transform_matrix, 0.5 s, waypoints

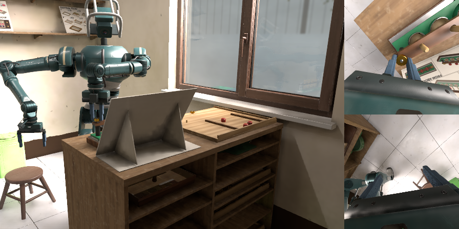R 281 -380 683, 0 0 -100, 0 -100 0, 110. L 592 2 909, 0 0 -100, 20 98 0, 27. Base. Camera 1866 144 1244, -96 14 -25, 15 99 2
right matrix: 1.000 -0.001 0.000 0.281 -0.001 -1.000 0.000 -0.380 0.000 0.000 -1.000 0.683; gripper: 0.110
left matrix: -0.981 0.195 0.004 0.592 0.195 0.981 -0.005 0.002 -0.004 -0.004 -1.000 0.909; gripper: 0.027
base: 0.000 0.000 0.000

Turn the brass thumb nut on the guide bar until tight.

left matrix: -0.981 0.196 0.003 0.592 0.196 0.981 -0.005 0.002 -0.004 -0.004 -1.000 0.909; gripper: 0.044
